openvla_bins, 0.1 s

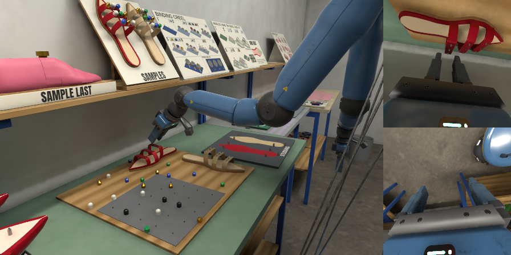R 747 193 1332, 0 96 28, -53 24 -81, 94. L -141 39 1026, -53 64 56, -56 23 -80, 28. Base. Camera 1243, 0 -96 -28

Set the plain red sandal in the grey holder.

128 128 128 128 128 128 255 128 128 128 129 129 128 75 128 128 128
